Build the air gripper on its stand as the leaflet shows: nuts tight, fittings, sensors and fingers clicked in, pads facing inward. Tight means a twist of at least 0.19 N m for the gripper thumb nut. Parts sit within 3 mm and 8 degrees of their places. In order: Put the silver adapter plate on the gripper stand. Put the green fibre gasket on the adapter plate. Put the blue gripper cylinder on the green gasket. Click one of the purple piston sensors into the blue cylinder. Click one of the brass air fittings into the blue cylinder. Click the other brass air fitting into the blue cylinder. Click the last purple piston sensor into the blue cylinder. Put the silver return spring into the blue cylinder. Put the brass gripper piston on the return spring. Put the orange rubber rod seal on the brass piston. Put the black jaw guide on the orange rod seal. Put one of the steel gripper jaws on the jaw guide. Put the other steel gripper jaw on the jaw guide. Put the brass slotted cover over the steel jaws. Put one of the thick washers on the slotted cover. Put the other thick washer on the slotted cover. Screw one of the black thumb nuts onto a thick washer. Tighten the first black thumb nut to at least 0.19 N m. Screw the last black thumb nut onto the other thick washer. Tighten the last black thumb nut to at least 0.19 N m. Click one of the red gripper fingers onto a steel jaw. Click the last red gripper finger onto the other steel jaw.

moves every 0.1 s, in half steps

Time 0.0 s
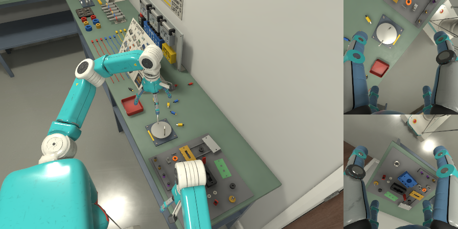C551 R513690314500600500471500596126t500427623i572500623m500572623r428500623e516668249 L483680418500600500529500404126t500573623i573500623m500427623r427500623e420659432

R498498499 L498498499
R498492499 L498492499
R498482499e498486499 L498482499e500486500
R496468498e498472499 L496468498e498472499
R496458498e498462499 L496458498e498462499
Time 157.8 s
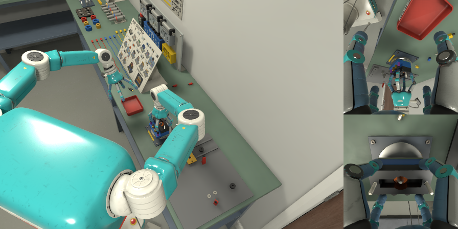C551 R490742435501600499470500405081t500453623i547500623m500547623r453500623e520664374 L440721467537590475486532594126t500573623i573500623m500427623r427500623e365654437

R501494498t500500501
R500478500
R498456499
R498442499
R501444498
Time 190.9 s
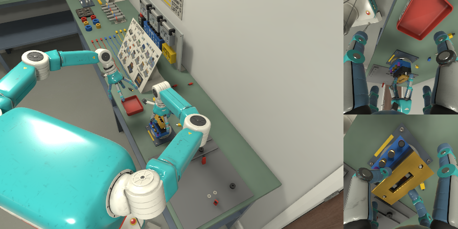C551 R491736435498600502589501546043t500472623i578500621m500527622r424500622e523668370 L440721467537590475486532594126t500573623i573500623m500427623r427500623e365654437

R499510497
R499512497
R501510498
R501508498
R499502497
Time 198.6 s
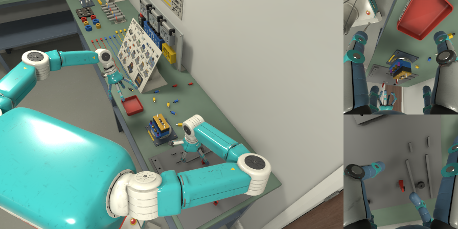C551 R526732381500600501553500585056t500459621i594500611m500529612r407500611e560657325 L440721467537590475486532594126t500573623i573500623m500427623r427500623e365654437

R566508387498470499500t500511491i502500498m500490499
R568510386498470499500t500512491m500494499
R570510391498470499500t500510494m500496500
R566508400500472500500t500507498
R554518419500476500500t500505499m500499500
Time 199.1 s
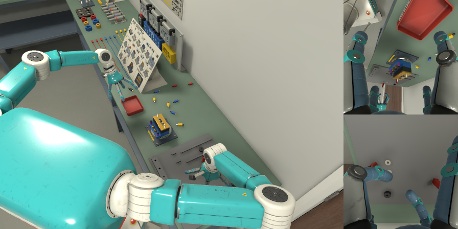C551 R544736352501600500529500596033t500475612i593500611m500521611r407500611e563644296 L440721467537590475486532594126t500573623i573500623m500427623r427500623e365654437

R538530440500482500500t500504500
R523536464498490499500t500503499m500499499
R511534485t500505499i502500498m500496498r498500498
R502524495t500502500i503500497m500499500r497500497
R500510500500500500500t500502499i502500498m500496498r498500498
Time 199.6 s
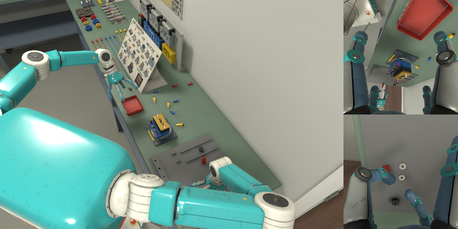C551 R548745346501600499522500598025t500480611i593500611m500519610r407500611e562645291 L440721467537590475486532594126t500573623i573500623m500427623r427500623e365654437

Rt500500501i503500497m500502501r497500497
R498498499
hold
hold
R500504500
R499516502
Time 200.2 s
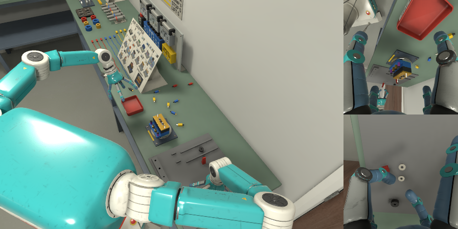C551 R548746346501600499522500598027t500480612i593500612m500520611r407500612e562646292 L440721467537590475486531594126t500573623i573500623m500427623r427500623e365654437

R497532503502500501500
R497546503
R497552501
R497550501
R500540500
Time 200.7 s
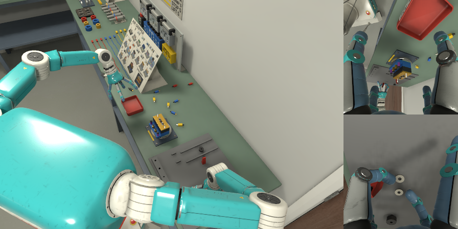C551 R547759347500600500522500598027t500480612i593500612m500520611r407500612e563655296 L440721467537590475486531594126t500573623i573500623m500427623r427500623e365654437

R501530498
R501516498
R499506497
hold
Ri502500499
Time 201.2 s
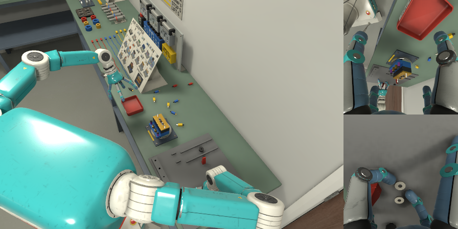C551 R547763347500600500522500598027t500480611i593500612m500520611r407500612e562659297 L440721467537590475486531594126t500573623i573500623m500427623r427500623e365654437

Rt500499500i503500498
Ri504500496
Rt500504500i503500497m500496500
Rt500505500i502500498m500495500
Rt500505500m500495500
Rt500504500m500495500
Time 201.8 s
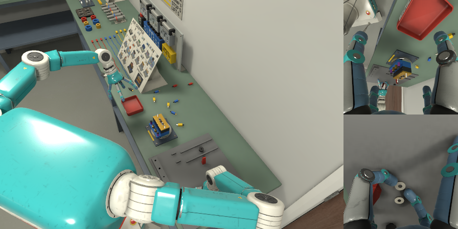C551 R547763347500600500522500598018t500485611i594500611m500516611r407500612e562659297 L440721467537590475486532594126t500573623i573500623m500427623r427500623e365654437

Rt500504500m500495500
Rt500504500m500495500
Rt500501500m500499500
Rt500502498i502500498m500496497r497500498
Rt500503497i499500501m500494495r501500500
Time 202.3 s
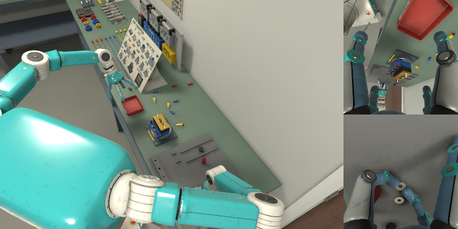C551 R547763347500600500522500598012t500488611i594500611m500513611r407500611e562659297 L440721467537590475486532594126t500573623i573500623m500427623r427500623e365654437

Ri496500503r503500502
Rt500504498i496500503r505500504
R501494498i496500503m500494497r505500504
R501488498i495500504r505500504
R499470502i495500504r506500504
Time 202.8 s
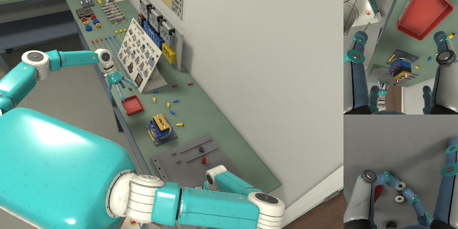C551 R547762347500600500522500598012t500488611i589500615m500513611r412500615e562658297 L440721467537590475486532594126t500573623i573500623m500427623r427500623e365654437

R495448506
R482434520
R468432538m500494496r503500502
R453440560
R444456582
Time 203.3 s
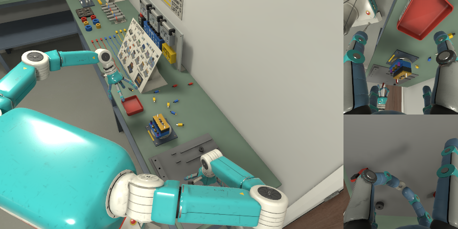C551 R540746358500600500522500598012t500488611i586500617m500513611r417500619e563653299 L440721467537590476486531594126t500573623i573500623m500427623r427500623e365654437

R437466597
R432472603
R426472603e481532606
R423468604e473524610
R420468605e461524612
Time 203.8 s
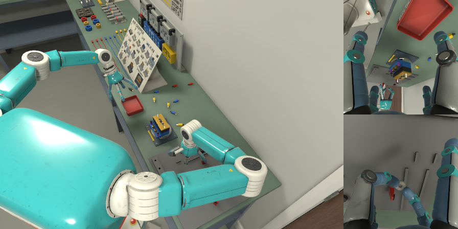C551 R520739386500600500522500598012t500488611i586500617m500513611r418500619e559662326 L440721467537590476486531594126t500573623i573500623m500427623r427500623e365654437

R420470607e450522611
R422472606502500501500e444512606
R427472605
R435474602
R443480593
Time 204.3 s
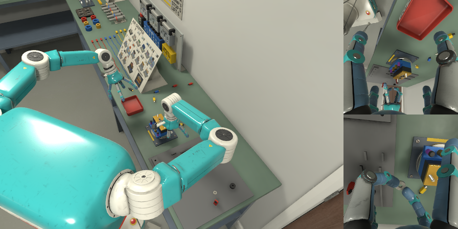C551 R501732415500600500522500598012t500488611i586500617m500513611r418500619e543665354 L440721467537590475486531594126t500573623i573500623m500427623r427500623e365654437

R454488574
R466500553
R480506530
R491506511
R497504501
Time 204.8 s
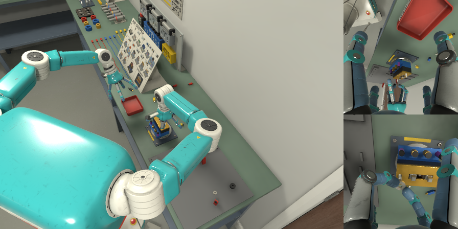C551 R495733426500600500522500598012t500488611i586500617m500513611r418500619e532667365 L440721467537590475486532594126t500573623i573500623m500427623r427500623e365654437

hold
hold
hold
R501502498499500502500e503512499
R501508498498500504500
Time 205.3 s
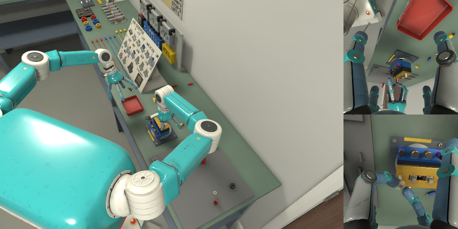C551 R495735426499600500522500598012t500488611i586500617m500513611r418500619e532668365 L440722467537590475486532594126t500573623i573500623m500427623r427500623e365654437

R501510498498500504500
R501508498
R500510496
R500510496
hold
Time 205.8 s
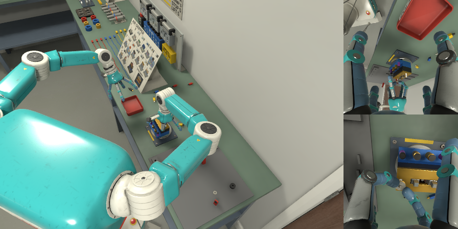C551 R495738426498600500522501598012t500488611i586500617m500513611r418500619e532670364 L440721467537590475486532594126t500573623i573500623m500427623r427500623e365654437

hold
R497498497
hold
hold
R499504497
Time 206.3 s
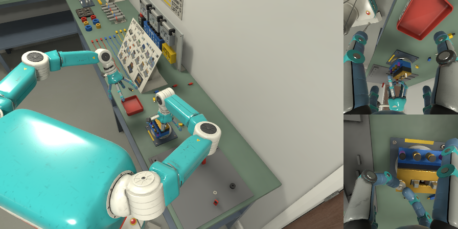C551 R495738426498600500522501598012t500488611i586500617m500513611r418500619e532671364 L440721467537590475486532594126t500573623i573500623m500427623r427500623e365654437

R498508499
R498510499
R497508501
hold
Ri501500499
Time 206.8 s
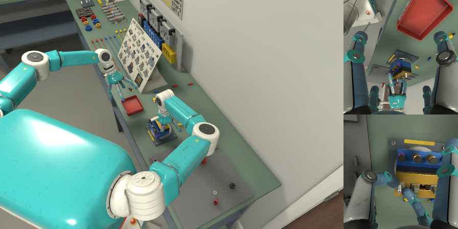C551 R495741426498600499522501598011t500488611i586500617m500512611r418500619e531672364 L440721467537590475486532594126t500573623i573500623m500427623r427500623e365654437

Rm500494497
hold
hold
hold
Rt500502499i502500499m500497499
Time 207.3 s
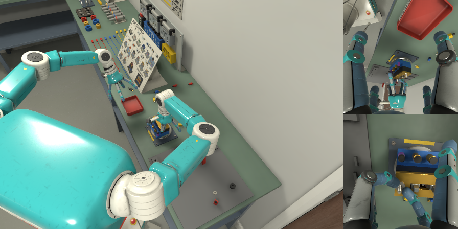C551 R495740426498600500522501598011t500488611i584500618m500512611r418500619e531672364 L440721467537590475486532594126t500573623i573500623m500427623r427500623e365654437

Rt500500499i501500500m500500499
Rt500498500m500502500
Rt500497500m500503500
Rt500494500i503500498m500506500r497500498
Ri505500496r492500495
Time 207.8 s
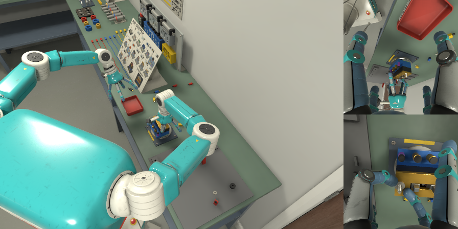C551 R495740426498600500522501598019t500484611i584500618m500516611r416500618e531672364 L440721467537590475486532594126t500573623i573500623m500427623r427500623e365654437

Ri509500493r491500494
Ri507500495r492500494
Ri507500495r495500496
Ri509500492r497500497
R499492497i506500494r497500497
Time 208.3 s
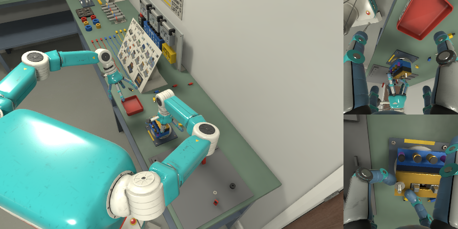C551 R495740426498600500522501598023t500482611i592500612m500518611r408500612e531672364 L440721467537590475486532594126t500573623i573500623m500427623r427500623e365654437

R499486497i505500495r497500497
R503476493i506500495r498500498
R508466482500502500500
R522464466500504500500i503500497
R541472446500506500500
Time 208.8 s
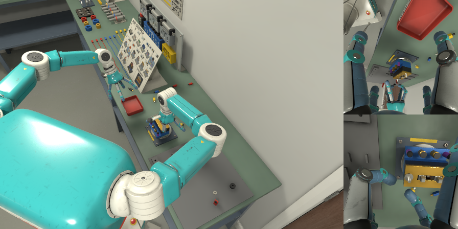C551 R498734421498600500524501597024t500482611i595500610m500518611r410500614e536669361 L440721467537590475486532594126t500573623i573500623m500427623r427500623e365654437

R559490426500510500500i501500499
R572506412500512500500i502500498e571488420
R581514402498512499500i502500498
R583514397498514499500i503500497
R582514399500514500500
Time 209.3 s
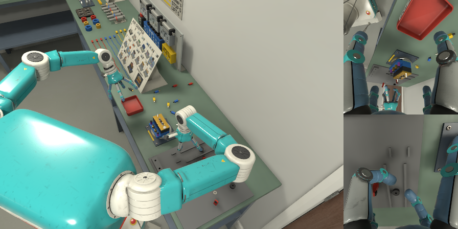C551 R519736396498600500535501594024t500482611i593500611m500518611r410500614e554666338 L440721467537590475486532594126t500573623i573500623m500427623r427500623e365655437

R581516402501512498500
R582518405499512497500
R583516401498514499500
R584516400498514499500
R582520401500512500500
